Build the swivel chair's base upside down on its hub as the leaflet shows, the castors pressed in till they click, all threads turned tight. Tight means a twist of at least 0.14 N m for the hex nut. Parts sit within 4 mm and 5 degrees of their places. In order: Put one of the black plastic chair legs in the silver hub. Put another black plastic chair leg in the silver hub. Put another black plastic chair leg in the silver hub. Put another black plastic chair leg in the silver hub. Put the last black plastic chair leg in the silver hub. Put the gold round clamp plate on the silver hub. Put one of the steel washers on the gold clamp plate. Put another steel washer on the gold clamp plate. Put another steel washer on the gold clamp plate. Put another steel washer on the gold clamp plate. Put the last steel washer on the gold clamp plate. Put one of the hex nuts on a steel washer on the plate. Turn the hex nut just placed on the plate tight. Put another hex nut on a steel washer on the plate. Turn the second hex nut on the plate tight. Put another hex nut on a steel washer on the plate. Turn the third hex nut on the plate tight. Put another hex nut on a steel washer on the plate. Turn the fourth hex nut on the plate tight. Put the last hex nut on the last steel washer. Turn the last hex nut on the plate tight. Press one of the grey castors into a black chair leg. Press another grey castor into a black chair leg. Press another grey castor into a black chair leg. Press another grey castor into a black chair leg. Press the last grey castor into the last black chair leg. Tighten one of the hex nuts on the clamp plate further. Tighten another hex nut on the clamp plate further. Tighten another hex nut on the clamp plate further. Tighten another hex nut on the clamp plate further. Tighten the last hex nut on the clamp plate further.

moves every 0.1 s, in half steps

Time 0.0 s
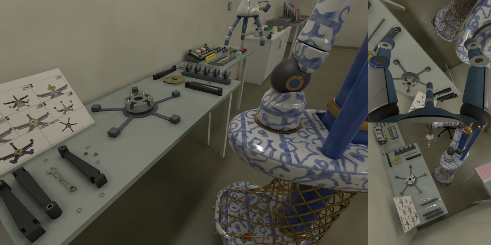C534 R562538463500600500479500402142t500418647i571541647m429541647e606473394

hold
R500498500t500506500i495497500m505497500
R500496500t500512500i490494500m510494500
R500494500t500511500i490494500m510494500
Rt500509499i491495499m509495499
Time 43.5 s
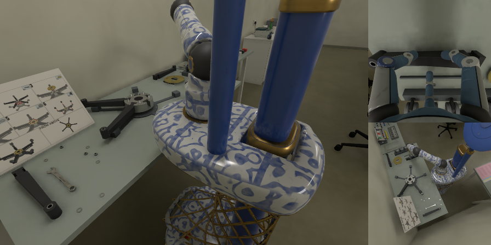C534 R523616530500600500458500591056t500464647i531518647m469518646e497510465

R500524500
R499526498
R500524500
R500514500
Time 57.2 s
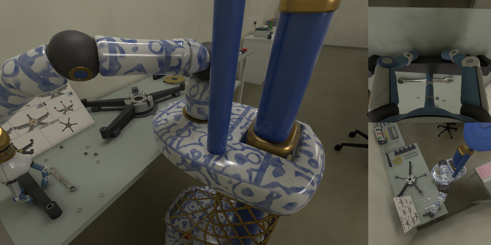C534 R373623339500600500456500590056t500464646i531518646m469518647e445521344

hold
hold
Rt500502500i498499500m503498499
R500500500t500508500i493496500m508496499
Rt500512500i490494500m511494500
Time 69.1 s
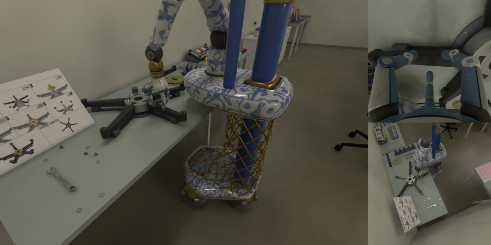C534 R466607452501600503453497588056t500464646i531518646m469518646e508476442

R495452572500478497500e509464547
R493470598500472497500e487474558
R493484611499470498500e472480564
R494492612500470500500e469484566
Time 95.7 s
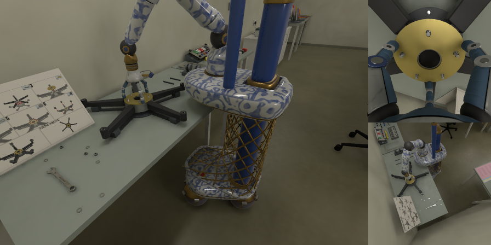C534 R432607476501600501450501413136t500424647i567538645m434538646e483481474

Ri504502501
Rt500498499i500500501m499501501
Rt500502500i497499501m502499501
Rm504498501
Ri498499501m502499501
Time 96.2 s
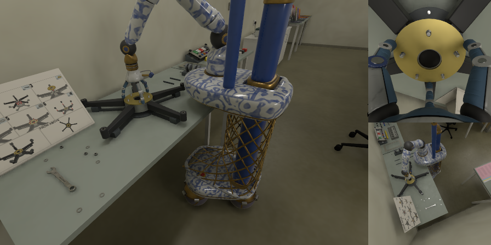C534 R432607476501600501450501413142t500422646i569540646m431539646e483481474

Rt500508502i490494503m510495503
Rt500514503i481489505m518490505
R500496500t500516503i478488505m521488505
R500494500t500510502i486492503m514492503
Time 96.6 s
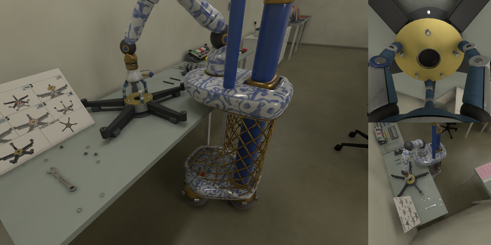C534 R432607476501600501450501413123t500434649i562534649m437534649e483480474

R501490502t500502500i491496501m509496501
R502486503t500487497i507505497m493506497
R500488500
R500494500
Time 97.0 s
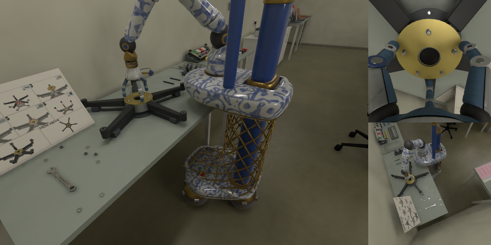C534 R432604476501600501450501413133t500425647i564537647m436537648e485479474

hold
Rt500499500
Rm499500500
hold
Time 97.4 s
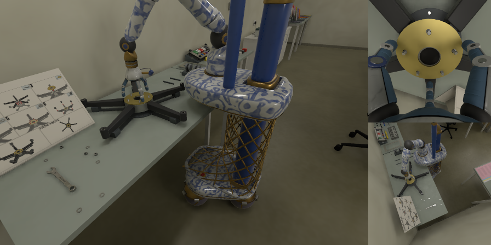C534 R432604476501600501450501413138t500423647i567538646m433539647e485479474

R500490500
R500472500
R500460500t500506500i495497500m504497500
R500460500t500512500i490494500m509495500
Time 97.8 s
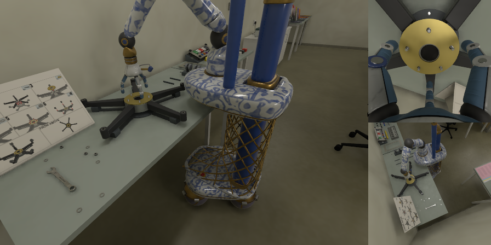C534 R432599476501600501450501413132t500426647i564537647m435537647e487476475

R500472500t500511500i489494500m510495500
R500486500t500508500i490494500m509495500
Rt500505500i489494500m509495500
Rt500504500i489494500m509494500
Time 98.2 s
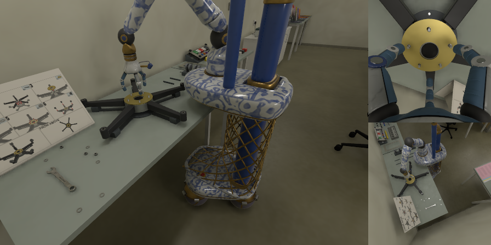C534 R432596476501600501450501413105t500437647i550529647m447531647e489474475

Rt500505500i489494500m509494500
Rt500507500i489494500m509494500 B499501500
Rt500508500i489494496m510495500 B497504500
Rt500509500i490494492m510495497 B495508500
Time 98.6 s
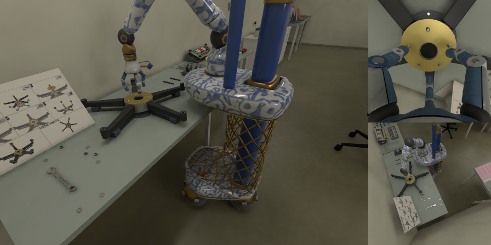C534 R432596476501600501450501413084t500444647i539523646m457525647e489474474

Rt500509500i489494488m510494493 B491513500
Rt500508500i490494490m510494489 B488518500
Rt500510495i490494494m511494489 B485522500
Rt500511490i491495497m510495492 B483526500
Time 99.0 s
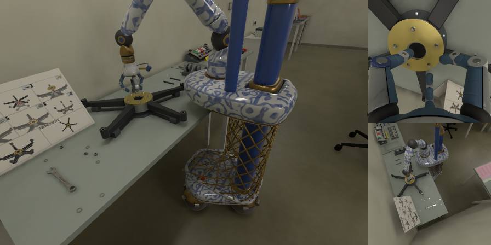C534 R432596466501600501450501413052t500458644i524514633m472516635e489474466

Rt500512488i495497499m509495496 B480529500
Rt500512490i495497499m508495498 B479532500
Rt500510495i496498500m505497500 B478533500
Rt500507498i497498500m504497500 B477534500
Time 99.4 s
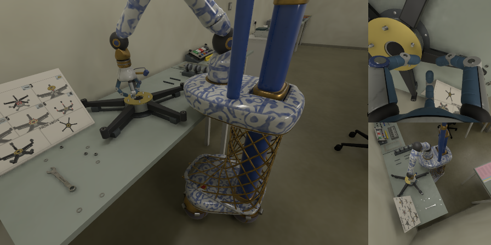C534 R432596449501600501450501413032t500472633i518511633m480511633e489474450

Rt500505499 B476535500
Rt500504500 B476535500
Rt500505500 B477534500
Rt500504499i497498498m503499498 B478533500
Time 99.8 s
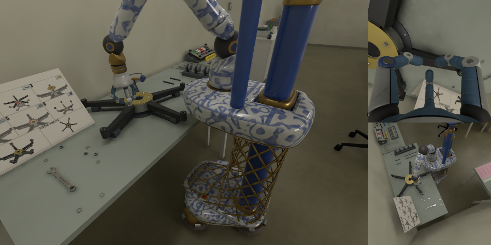C534 R431596432501600501450501413026t500478633i517510633m482510633e488475432

Rt500501500i499500500m501500500 B479531500
Rt500502499i497498499m503498499 B481528500
Rt500501501i501501501m499501501 B483524500
B486521500
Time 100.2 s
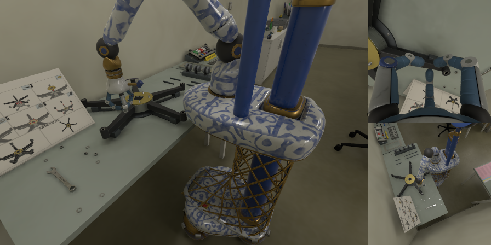C534 R431596418501600501450501413022t500480632i516509632m484509632e488475418

B489516500
B492512500
B495507500
B498504500
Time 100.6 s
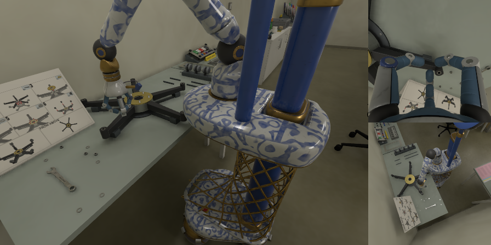C534 R431596412501600501450501413024t500480633i517510633m483510633e488475411

B501506500
B502514500
B503523500
B504532500
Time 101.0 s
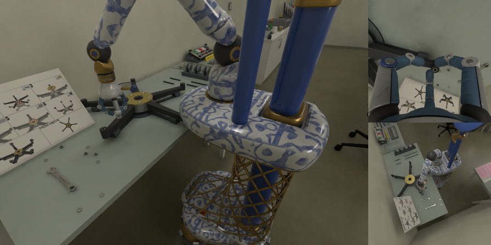C534 R426596407501600501450501413024t500480633i517510633m483510633e484474407

B505539500
B505544500
B506547500
B506549500
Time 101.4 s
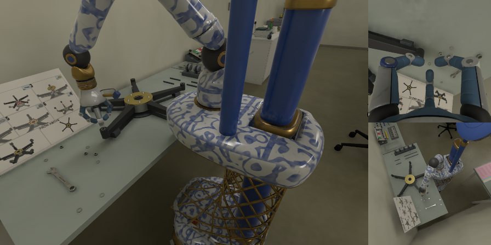C534 R414596394501600501450501413024t500480633i517510633m483510633e472474394

B506549500
B505546500
B505543500
B505537500
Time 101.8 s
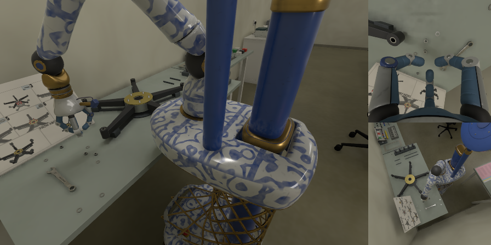C534 R402596381501600501450501413024t500480633i517510633m483510633e459475379

B504531500
B503522500
B502514500
hold
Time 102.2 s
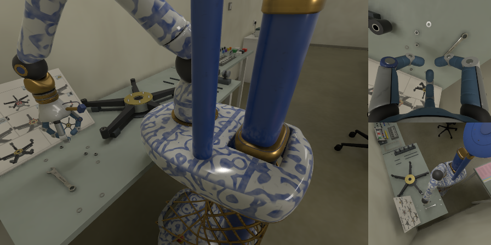C534 R395596373501600501450501413024t500480633i517510633m483510633e452475372

hold
hold
hold
hold
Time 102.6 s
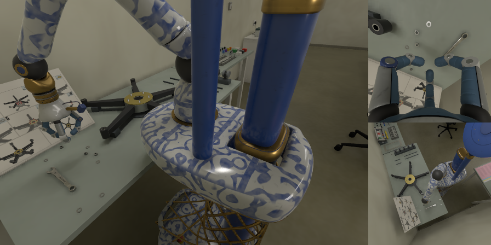C534 R395596373501600501450501413024t500480633i517510633m483510633e452475372

R498502511500514500500
R497504524500532500500
R495518538500552500500
R494532546500568500500
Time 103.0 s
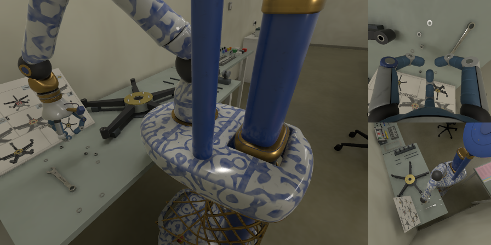C534 R394599379501600501428501430024t500480633i517510633m483510633e450476372

R492542555500580503500
R492546557500584503500
R493548556501586502500
R493550552501586502500e464540498
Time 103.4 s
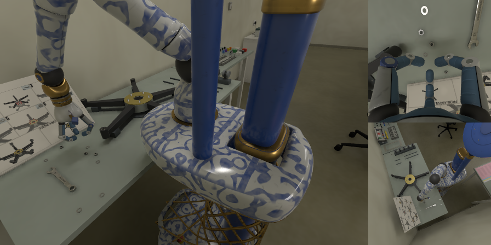C534 R393607389501600500403501477024t500480633i517510633m483510633e443482373

R494550541501572502500e466540497
R497548527500552503500e471538501
R498542514498528501500
R499532506500510500500
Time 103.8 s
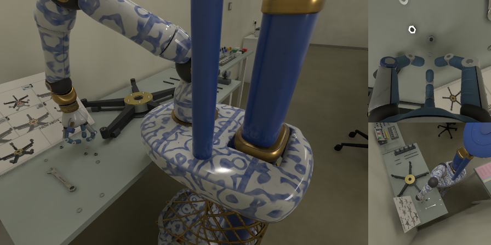C534 R392618395500600500402500518024t500480633i517510633m483510633e437490374

R500516500
R502504499
hold
hold
R500502500
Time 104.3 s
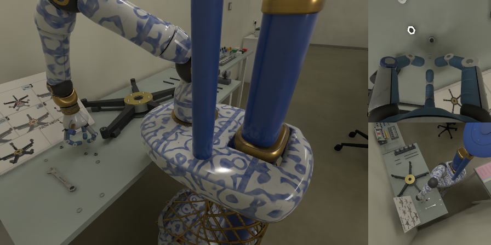C534 R392620395500600500402500518024t500480633i517510633m483510633e436492374

R498516501
R498528504
R498534504
R498530501
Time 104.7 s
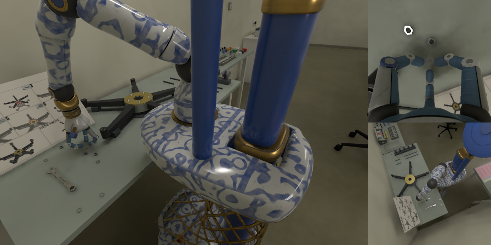C534 R392624396500600500402500517024t500480633i517510633m483510633e434495375

R500526500
R500522500
R502514499
Rt500503500i498499500m502498500
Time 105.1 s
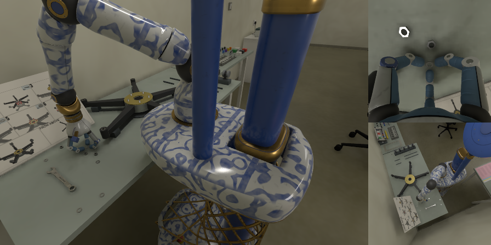C534 R391628396500600500402500517023t500480632i517510632m483510632e432498375

R500504500t500504500i496497500m504497500
R500502500
Rt500503501i497498501m504498501
Rt500503501i497498501m504498501
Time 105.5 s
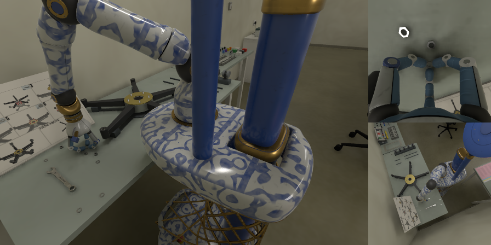C534 R391629396500600500402500517015t500484632i513508632m486508632e432498375

Rt500503501i497498501m504498501
R501500502t500504500i496498500m504498500
Rt500499500i499500500m501500500
Rt500502498i497498497m503498497
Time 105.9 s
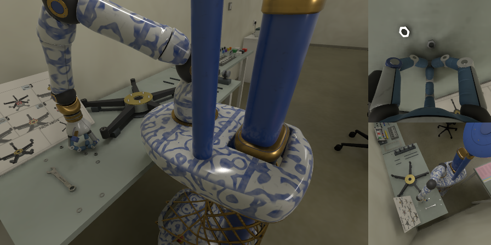C534 R391628396500600500402500517010t500487633i511506633m489506633e432497376

Ri495497496m504497496
Rt500503498i496498497
hold
hold
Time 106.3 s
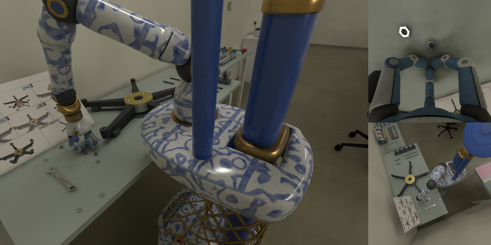C534 R391628396500600500402500517010t500487632i511506632m489506632e432498376

R500482500
R501462502
R503436505
R505418511
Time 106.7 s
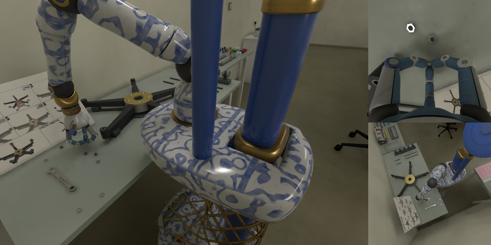C534 R392619397500600500402500518010t500486632i511506632m489506632e436492375

R510408527
R516410547
R521424568
R527440584
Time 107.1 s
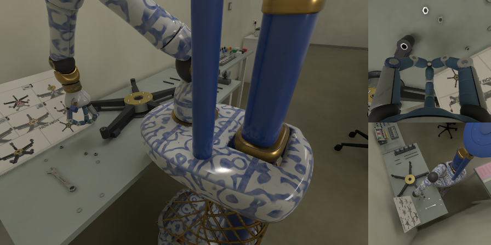C534 R395601408500600500402500517010t500486632i511506632m489506632e445481379

R530458594e520478542
R532472600e512488545
R534486601e506496550
R534494603e504502554
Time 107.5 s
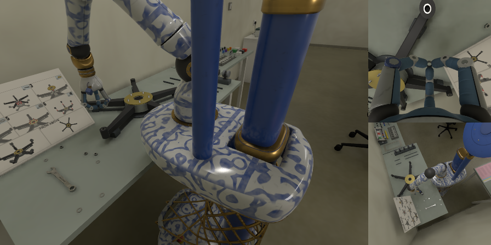C534 R402596429500600500402500517010t500486632i511506632m489506632e448477389

R534498603e500508556
R534498603e500510556
R534500603e502512558
R532500605e500516559
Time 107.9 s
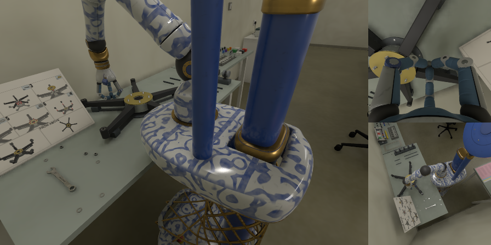C534 R409596451500600500402500517010t500486632i511506632m489506632e448479401

R532502605e503520559
R534504603e501524560
R534508603
R532514600
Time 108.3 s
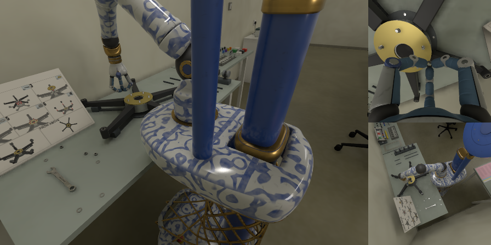C534 R416597473500600499402500517010t500486632i511506632m489506632e449484414

R527526584
R522534565
R511536536
R505532514
